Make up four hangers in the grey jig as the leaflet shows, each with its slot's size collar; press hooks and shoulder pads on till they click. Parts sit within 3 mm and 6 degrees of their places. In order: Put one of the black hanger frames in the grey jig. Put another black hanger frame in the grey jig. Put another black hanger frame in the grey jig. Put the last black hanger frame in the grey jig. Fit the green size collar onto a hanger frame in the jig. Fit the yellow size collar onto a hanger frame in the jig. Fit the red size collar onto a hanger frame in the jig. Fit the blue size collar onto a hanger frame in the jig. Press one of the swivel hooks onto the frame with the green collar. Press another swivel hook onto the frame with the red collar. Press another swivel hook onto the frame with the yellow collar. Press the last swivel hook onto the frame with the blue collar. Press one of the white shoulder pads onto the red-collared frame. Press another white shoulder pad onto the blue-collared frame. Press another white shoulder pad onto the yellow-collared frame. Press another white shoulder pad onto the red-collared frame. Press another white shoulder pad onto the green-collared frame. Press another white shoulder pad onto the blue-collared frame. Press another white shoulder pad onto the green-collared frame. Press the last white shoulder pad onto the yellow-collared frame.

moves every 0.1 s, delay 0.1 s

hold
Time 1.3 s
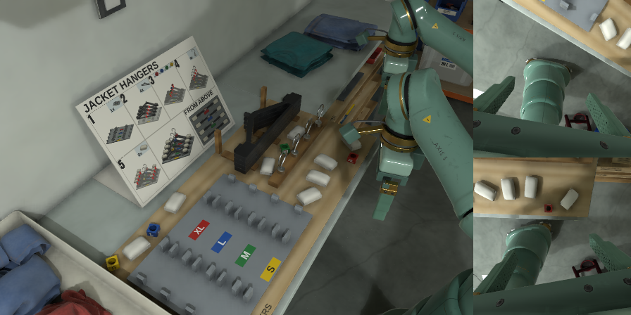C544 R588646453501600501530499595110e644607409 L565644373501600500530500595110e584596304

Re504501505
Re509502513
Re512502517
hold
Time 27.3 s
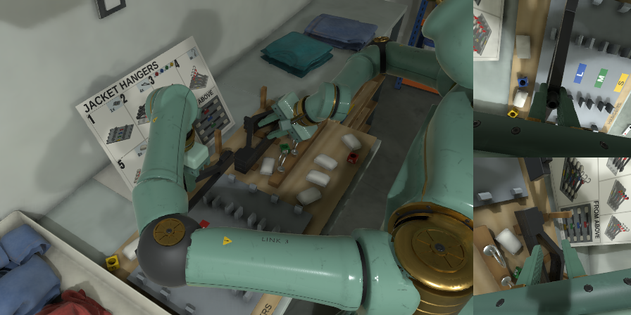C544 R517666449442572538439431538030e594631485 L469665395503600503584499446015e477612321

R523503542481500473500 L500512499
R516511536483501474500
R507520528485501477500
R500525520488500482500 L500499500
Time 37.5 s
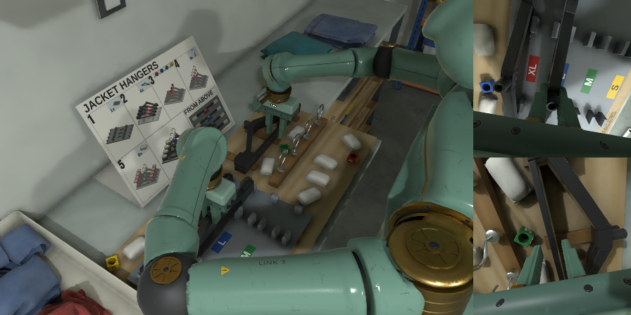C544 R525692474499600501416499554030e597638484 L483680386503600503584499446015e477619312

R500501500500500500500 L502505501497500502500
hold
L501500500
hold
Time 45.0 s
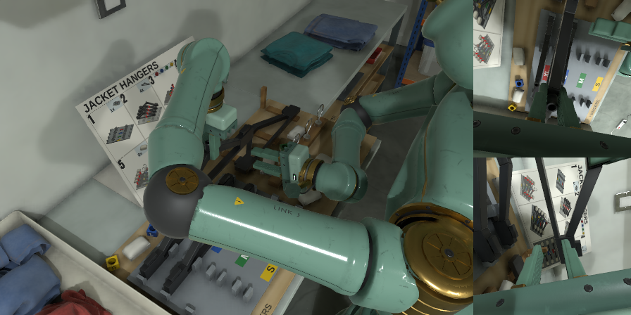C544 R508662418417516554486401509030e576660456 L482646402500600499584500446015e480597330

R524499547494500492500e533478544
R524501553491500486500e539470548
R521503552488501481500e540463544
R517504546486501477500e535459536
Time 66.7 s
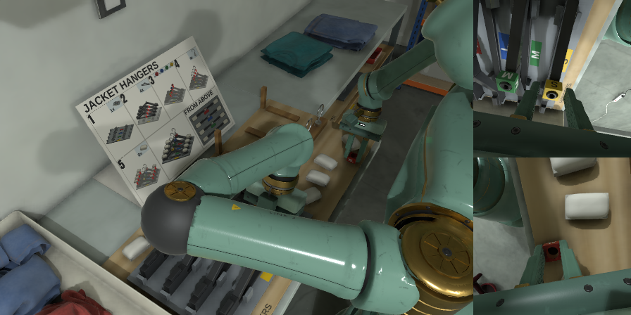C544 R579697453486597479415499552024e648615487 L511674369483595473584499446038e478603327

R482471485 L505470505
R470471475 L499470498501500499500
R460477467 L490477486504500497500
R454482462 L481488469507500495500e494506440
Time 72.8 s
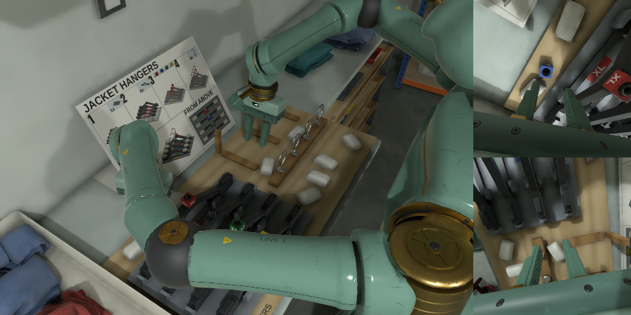C544 R508664433491599490416498554032e577598478 L449682390502600498598498478037e478620326

R551509545504500496500e551504524 L498512501
R549511546504500496500e549506519
R547515544504500497500e549508515
R545521542504499497500
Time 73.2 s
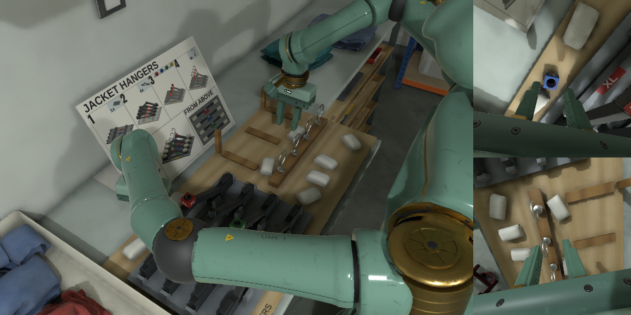C544 R530667453495600496416498554032e599599488 L447690392500600499598499480037e479623329

R538527534503499497500
R526531524502500498500
R514528514
R506520506501500499500
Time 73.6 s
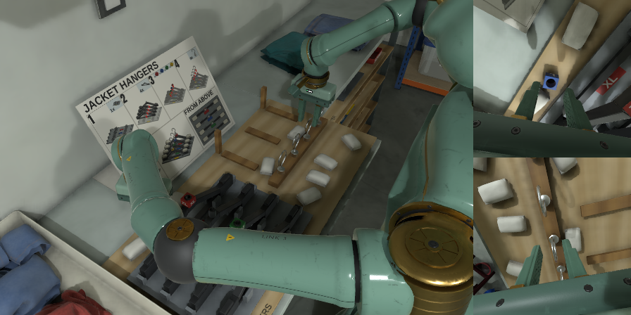C544 R548679470498600500416498554032e615606492 L447690392500600499598500480037e479623329

R502511501
R501505500
hold
R500499500
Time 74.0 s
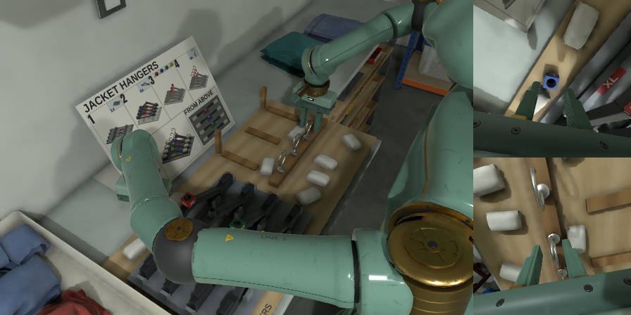C544 R549685472499600501416499554032e615609492 L447690392500600499598500480037e479623328

hold
hold
R499506500 L499508499
R498512500500501500500 L498516499
R498516501 L498519500
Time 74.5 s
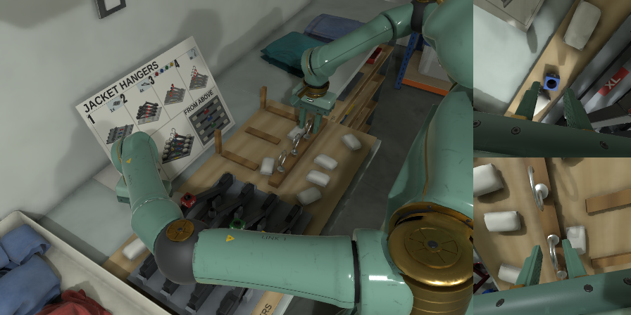C544 R549686472499600501416499554032e615609492 L446691392500600499598500480037e479623329

R499517501 L498519500
R500515501 L499516499500500500500
R500511500 L501511499
R500506499 L501505500
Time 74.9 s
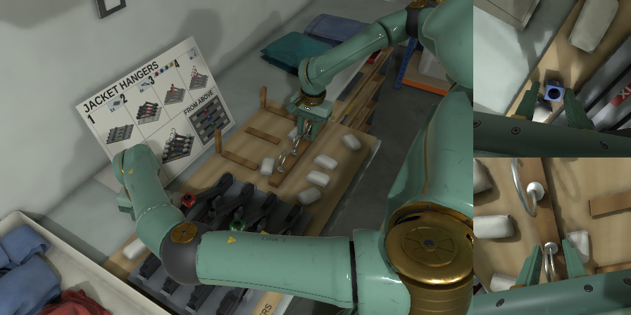C544 R548694472499600501416499555032e613612492 L445700392501600499598499480037e481628331

hold
R501499500
R501499500500500500468 L500500499500500500463
hold
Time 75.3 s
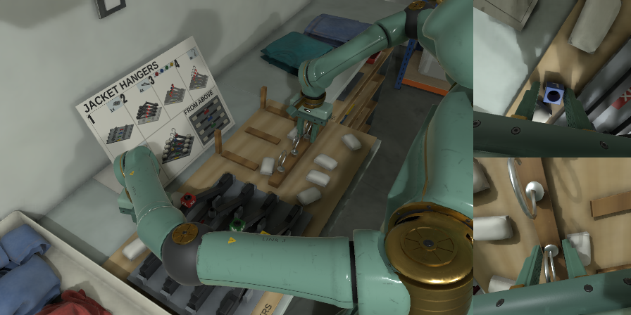C544 R548695472499600501416499555032e613613492 L446701392500600499598500480037e481629331

hold
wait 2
L501499500
hold
hold
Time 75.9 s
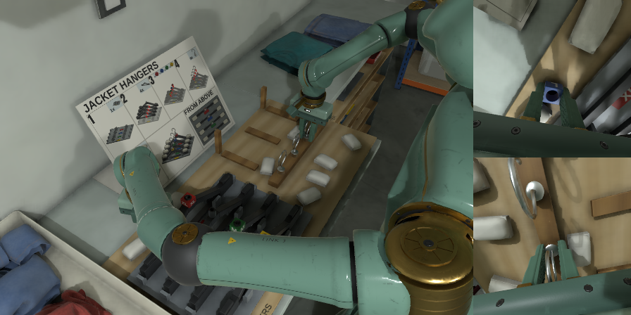C544 R548695472499600501416499555019e613613492 L446701392500600499598499480024e481629331

hold
L500491500e498492498
L501481499
L503465497
L506453494500501500500
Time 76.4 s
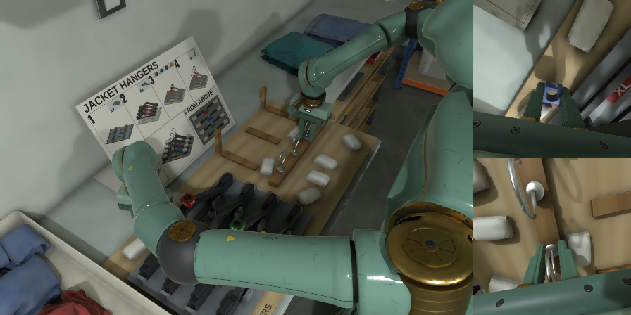C544 R548695472499600501416499555019e613613492 L446697392500600499598500480024e480626330

L511451490500503499500
L517458485500506499500
L527468479499509499500
L538475477499511499500
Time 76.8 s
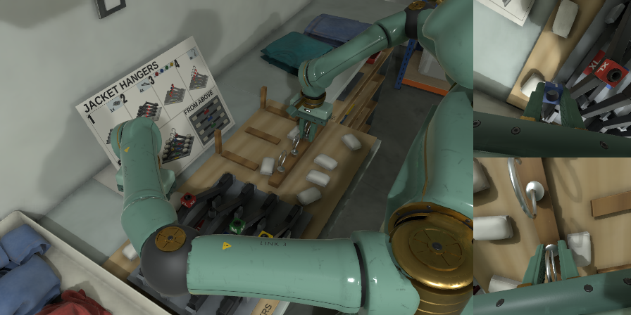C544 R548695472499600501416499555019e613613492 L451676387499600500596501473024e477616321

L548477483499514499500
L553477493499515499500e500482487
L549481504499513499500
L540487510499510499500
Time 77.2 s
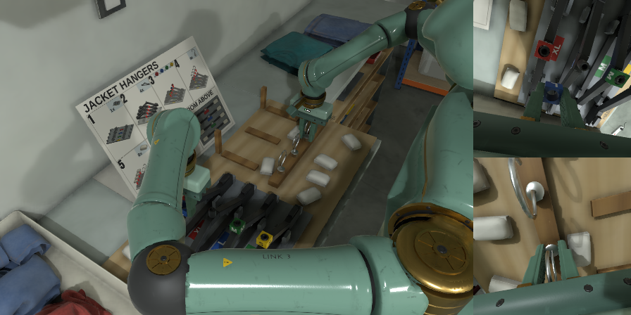C544 R548695472499600501416499555019e613613492 L469668381499600499590501457024e477609309

L529499511500508499500
L520510508500505499500
L510514504500503499500
L504512502
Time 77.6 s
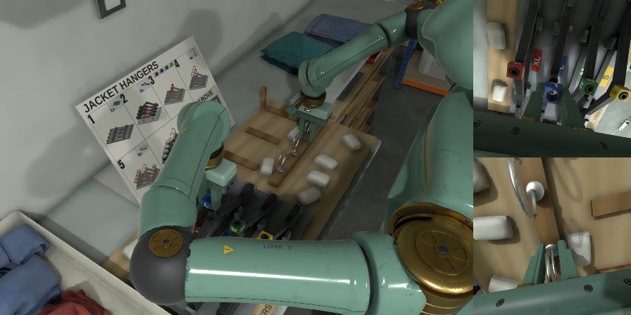C544 R548695472499600501416499555019e613614492 L483667386500600499584499446024e477608314

L500507501
L500502500
hold
hold
L500500499
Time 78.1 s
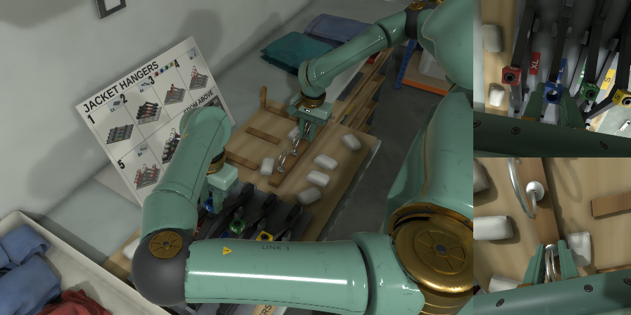C544 R548695472499600501416499555019e613614492 L483670386500600499584499446024e477610314

L500502499
L500505499
L500507499
L500508499
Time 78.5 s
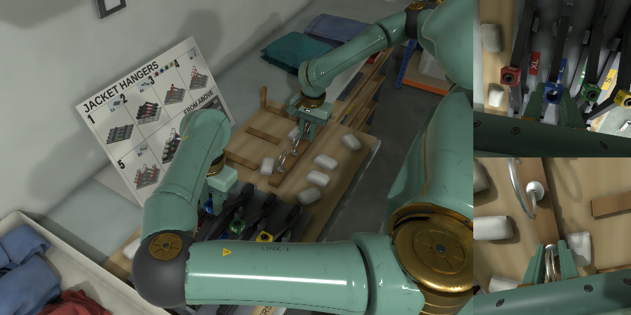C544 R548695472499600501416499555019e613614492 L483671386500600499584499446024e477611314

L500509500
L500510500
L500509500500500501500
L501505500
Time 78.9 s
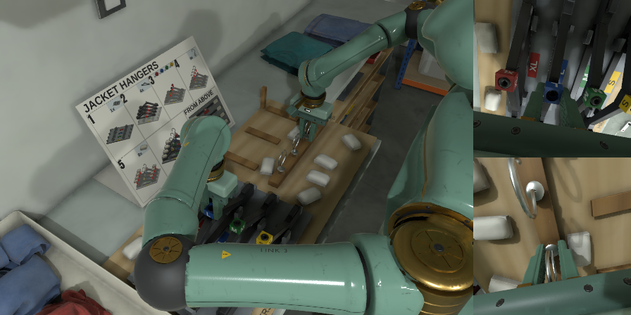C544 R548695472499600501416499555019e613614492 L483676386500600499584499446024e477613314

L501502499
hold
hold
L500499500500500500515
hold
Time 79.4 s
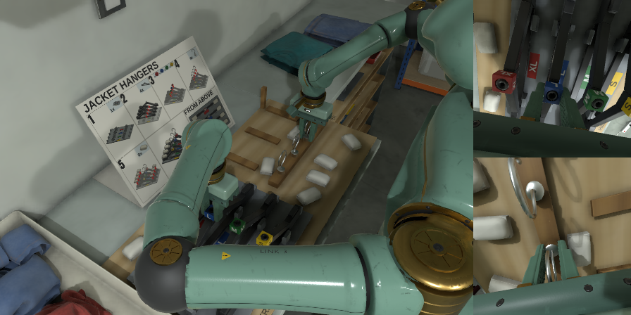C544 R548695472499600501416499555019e613614492 L483677386499600499584500446024e477614314

hold
hold
R500498500 L500499499
R500490499 L500492499
R499479498 L498484497
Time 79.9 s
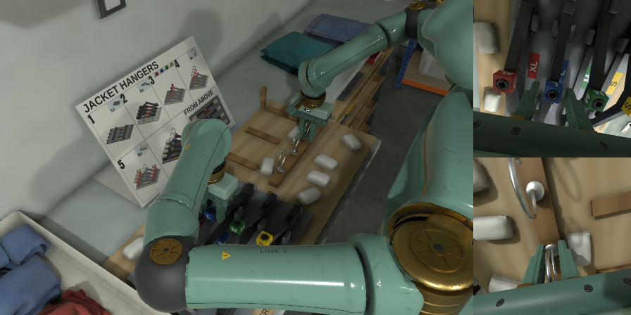C544 R548694472499600501416499555019e613613492 L483677386499600499584500446039e477614314

R497462497 L492478488
R495448493e501472499 L484476476
R491443482 L474481464
R485446470 L467488455
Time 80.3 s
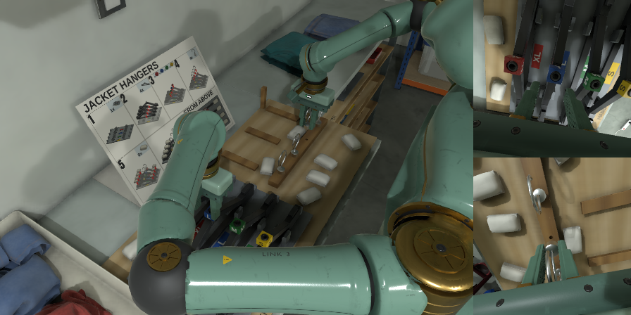C544 R547679471499600501416498555019e614606492 L479668381499600499584500446039e477609308

R478457458 L465495452
R472470448 L467500455
R469483443 L474507463
R468491442 L481513472
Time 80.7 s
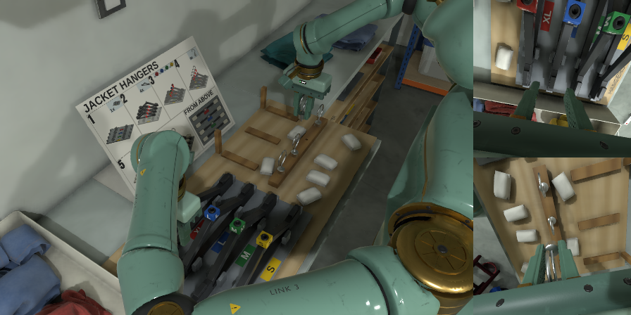C544 R538661454499600501416499555019e601594488 L465665361500600500584500446039e480609290

R468496440 L490514484
R468498438 L496511494
R470497438
R471496437499501501500 L500501500
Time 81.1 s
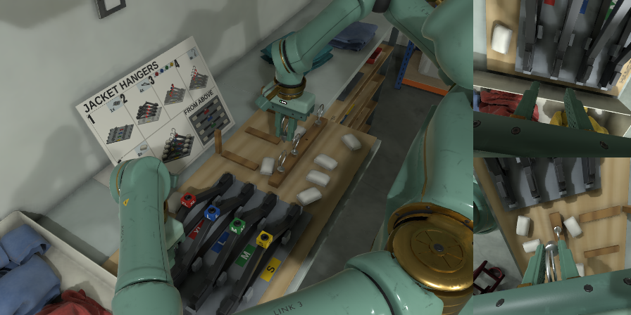C544 R526659432500600502416499555019e577589475 L459670354500600499584500446039e482613285

R470496438 L501500500
R467497439
R467498442
R470500447
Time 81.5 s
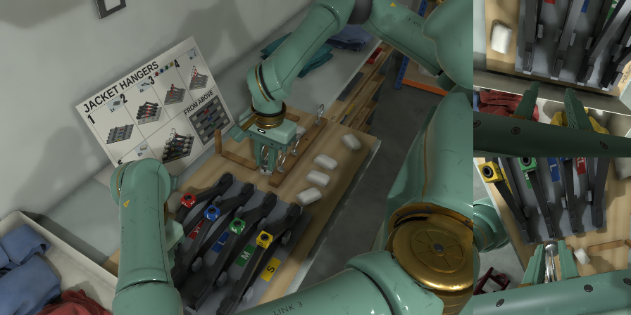C544 R511657403500600501417499555019e558587455 L459671354500600499584500446039e482613285

R476503456
R482506466e485507465
R486510475
R489513481
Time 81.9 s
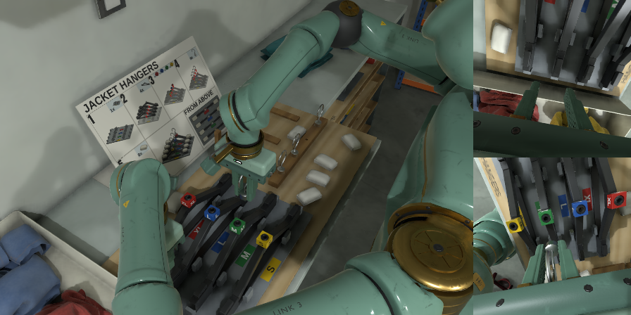C544 R500658383500600501417499555019e548590436 L459671354499600499584500446039e482613285

R493515488
R497513494
R500507498
hold
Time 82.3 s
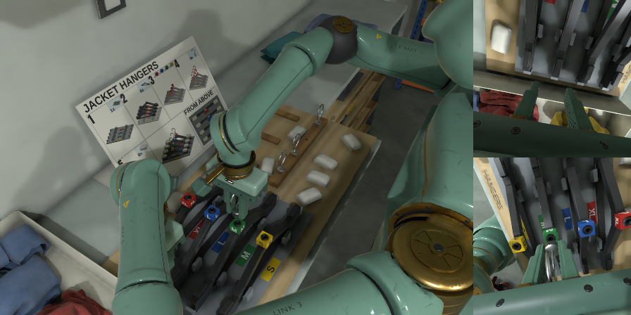C544 R497664378499600501417499555019e546595429 L459671354500600499584500446039e482613285

hold
R500500500
hold
R501501499
R502502499
R502505499
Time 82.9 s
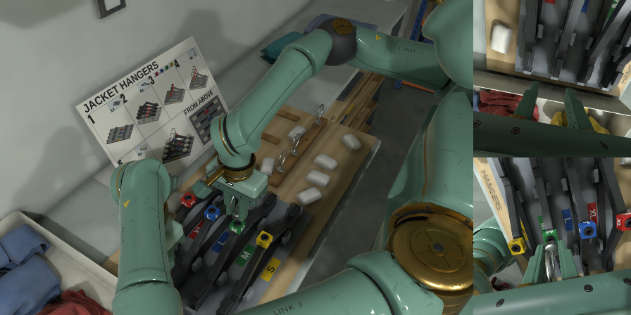C544 R497665377499600501417499555019e546595429 L459671354500600499584500446039e482613285

R501508500
R501510500
R501510500
R502510500
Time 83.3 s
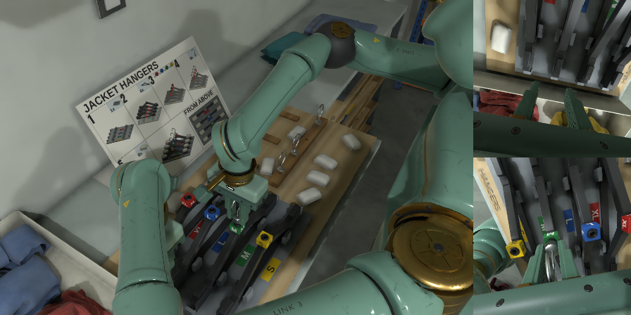C544 R497668377499600501417499555019e545597430 L459671354500600499584500446039e482613285

R501509500
R501507500
hold
hold
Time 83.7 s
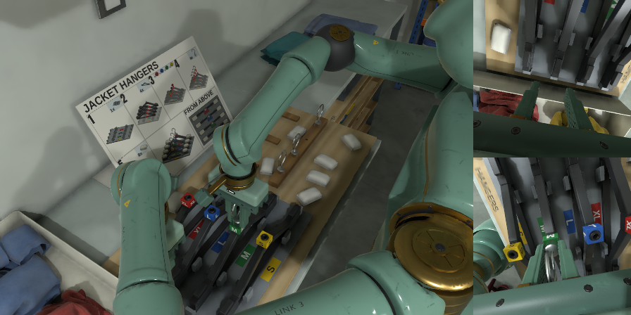C544 R497670377499600501417498555019e545598430 L459671354499600499584500446039e482613285

R500500500
R500493500
R500492500
hold
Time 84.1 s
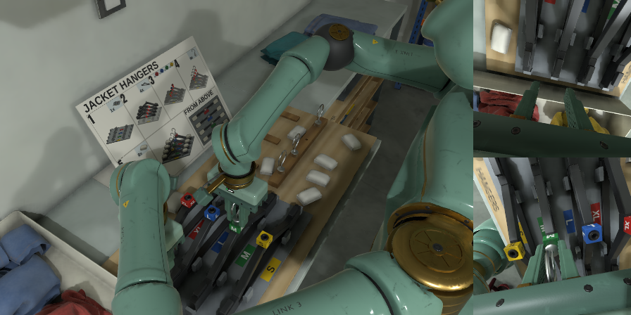C544 R497669377499600501417499555019e545598430 L459672354500600499584500446039e482613285

hold
R500499500
hold
R501503500
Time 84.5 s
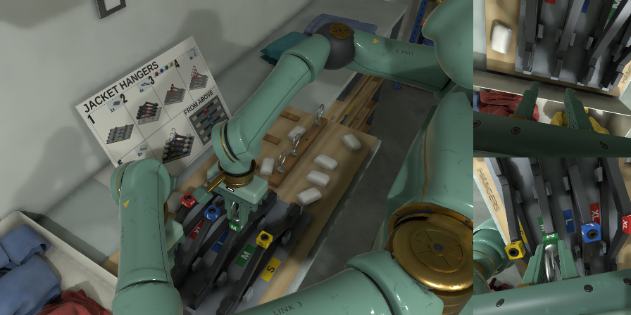C544 R497668377499600501417499555019e545597430 L459671354500600499584500446039e482613285

R501506500
hold
R500501500501500500515
hold
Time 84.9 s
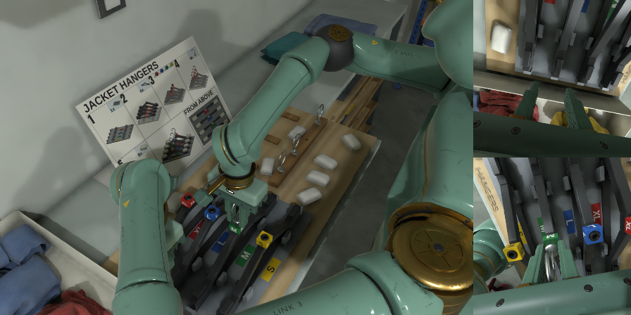C544 R497670377499600501417499555020e545599430 L459671354500600499584500446039e482613285

hold
hold
R501498500
R501491501
R503484504
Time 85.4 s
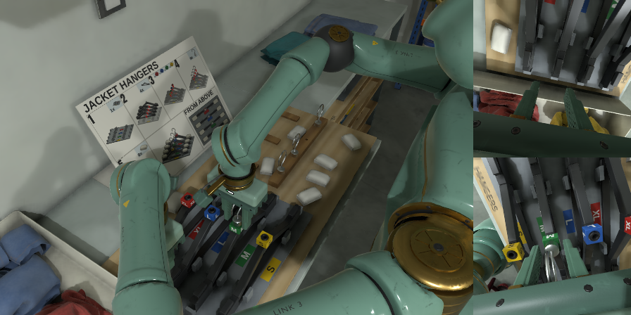C544 R497670377499600502417498555034e545598429 L459671354500600499584500446039e482613285

R510481515
R517483528e513481531 L501498500
R524490543e519484544 L503493503
R529499554e525491553 L507487508
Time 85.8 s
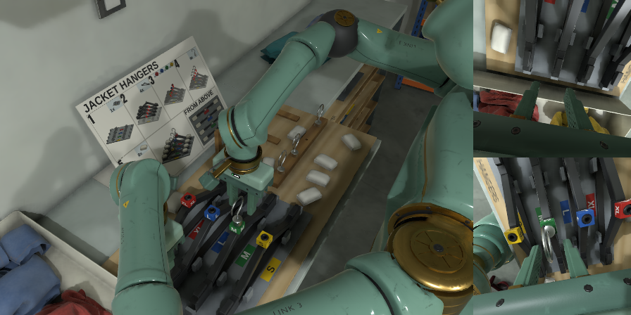C544 R501663384499600502417498555034e548592436 L459671353500600499584500446039e482613285

R532505558e530498556 L518485521
R533509559500499499503e533501552 L528487534
R533510558 L535493543
R533509557 L538498547500500499493
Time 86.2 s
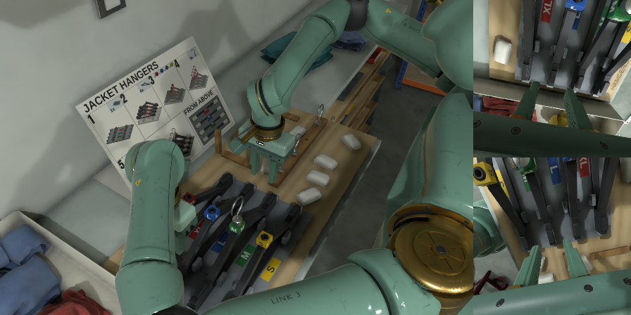C544 R514665408498600501416498555038e561590460 L466666362499600499584500446039e480610291

R534510558 L540502548
R533509559 L540504548
R534509558 L540505548
R534509557 L539505547
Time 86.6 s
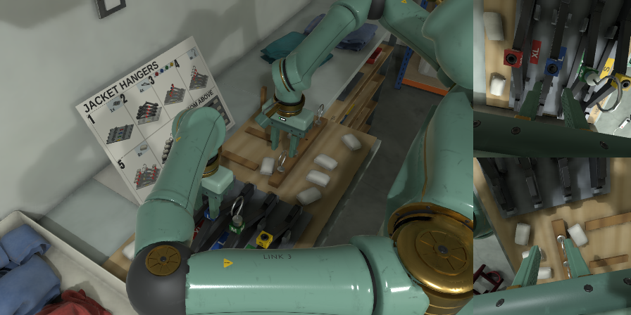C544 R527668432499600501416498554037e580593478 L483666383500600499584499446032e477608311

R533510557 L539504547
R531510558 L539503548
R531510558500499499500 L539503550
R532510557 L539503551
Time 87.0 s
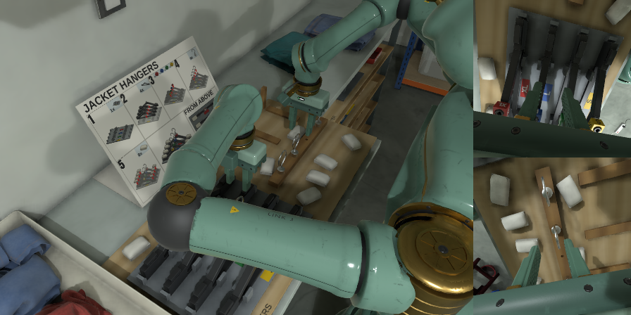C544 R541672457499600501416499554037e603599489 L499668404500600498584499446032e480607335

R532511555 L538505550
R530513551 L537509548
R525517542501500500500 L534516544
R519519530 L530523539
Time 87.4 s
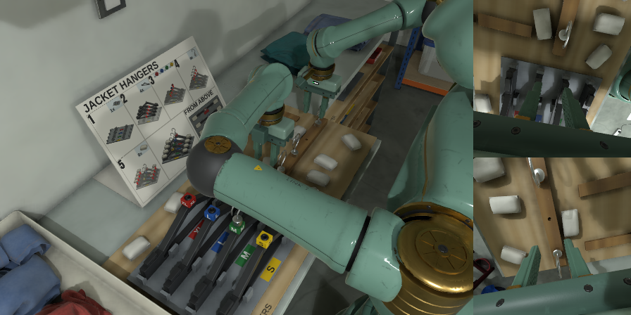C544 R554677480499600500416499554037e623606492 L516671425500600498584499446032e491608358

R511517516 L523527527
R504512506 L514527516
R501506501e499499500 L506522508
L501515503
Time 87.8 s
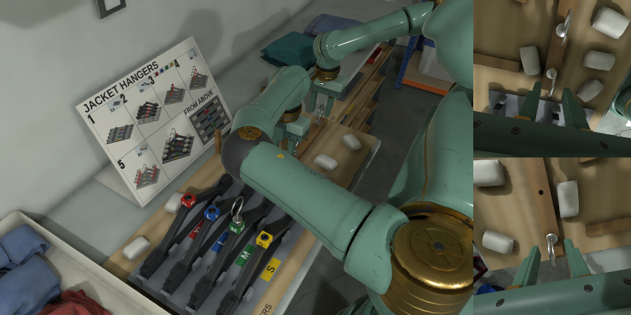C544 R559685489499600501416499554037e629609492 L527682438500600498584499446032e503616371

hold
L500502500
L500500500
hold
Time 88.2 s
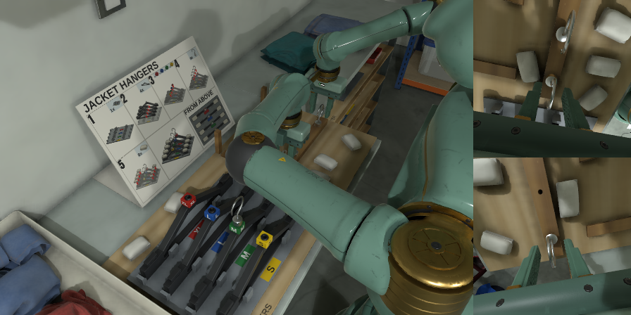C544 R559685489499600501416499554037e628609492 L527686439500600499584499446032e504619371

R500501499 L500500499
R501506499500501500500 L500506499
R501512499 L500513500
R501516499500501500500 L499517500
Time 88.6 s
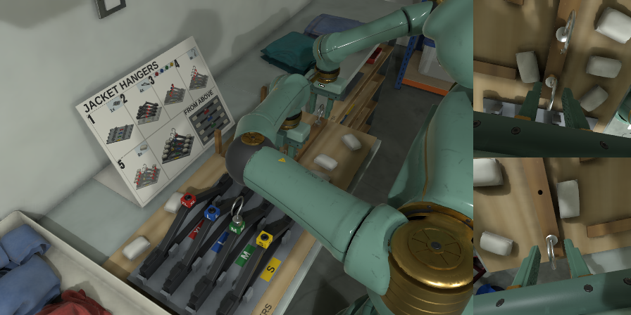C544 R559686489499600501416499554037e628609492 L527687439500600499584499446032e504620371

R501517498500501500500 L499518500
R500514499 L499515500
R500510499 L500511500
hold
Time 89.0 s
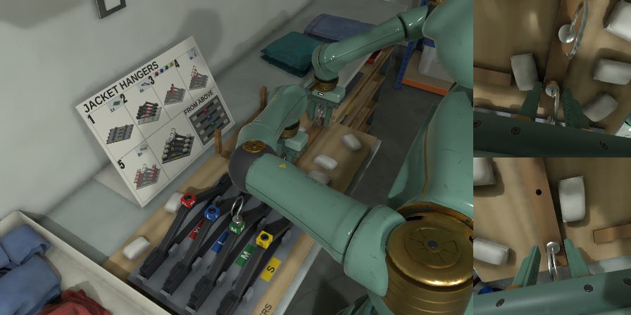C544 R560693489500600501417499555037e626612492 L526694439500600499584499446032e505625371

R500501500
hold
R500500500500500500463 L500500500500500501468
hold
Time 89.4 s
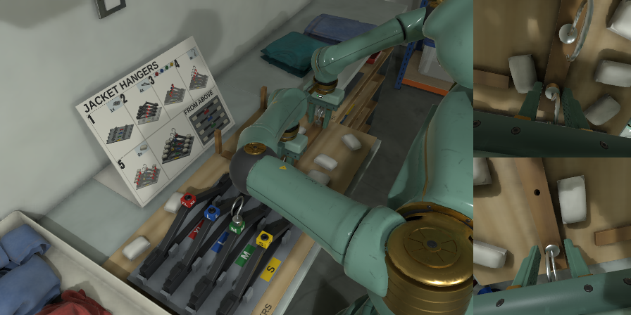C544 R559695489499600501417499555037e626612492 L526696439500600499584499446032e505625371

R501499499
L500499499
hold
hold
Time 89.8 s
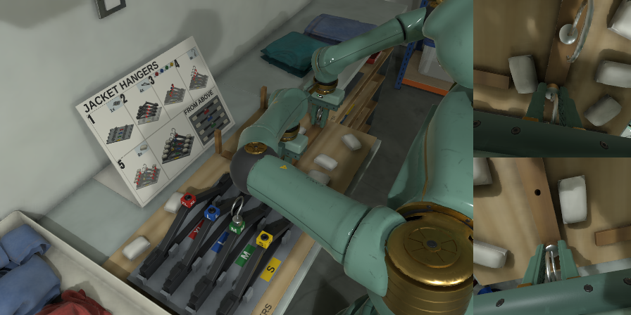C544 R560695489499600501417499555019e626612492 L526696439499600499584500446019e505625372

hold
L500490499
L499480498
L492470492
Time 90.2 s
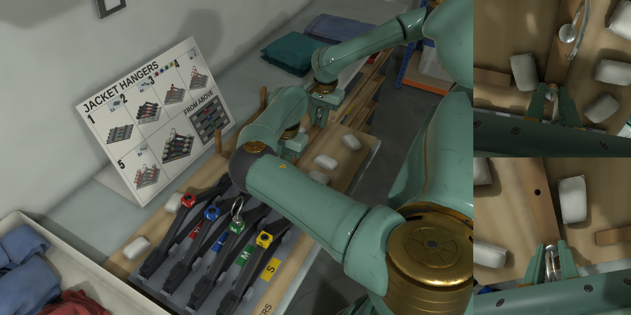C544 R560695489499600501417499555019e626612492 L526693439499600499584500446019e505624371

L482465485
L467465476
L456469468
L453474463
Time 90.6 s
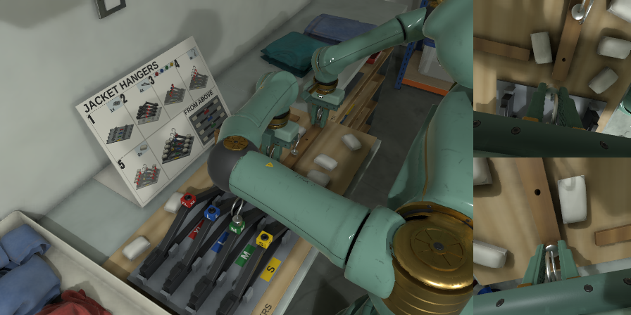C544 R560695489499600501417499555019e626612492 L516679431499600500584501446019e496616364

L454477462
L454478462
L452478462
L452478463
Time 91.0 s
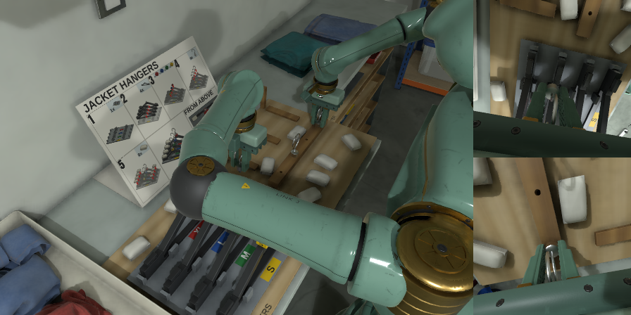C544 R560695489499600501417499555019e626612492 L496669415499600500584500446019e484609346

L454481464
L460487470500500501500
L466493476
L473500481
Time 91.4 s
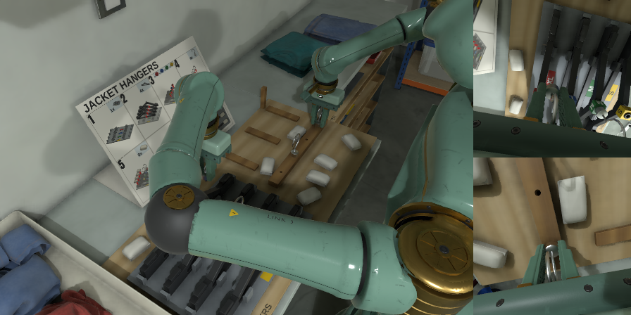C544 R560694488499600501417499555019e626612492 L477662401499600500584501446019e479606330

L479506485
L487510490
L495510495
L499506498
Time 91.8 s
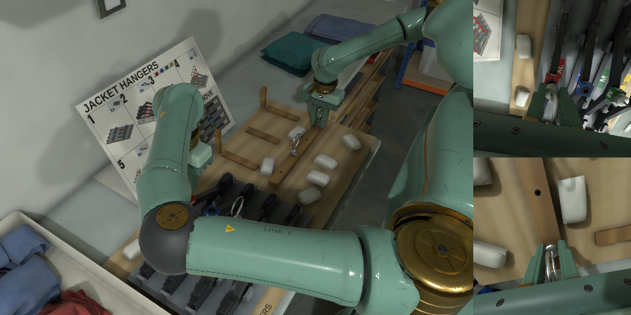C544 R559695488499600501417499555019e626612492 L469665396499600500584501446019e477608324

hold
hold
L500500499500499500500
L499501499
L499505499
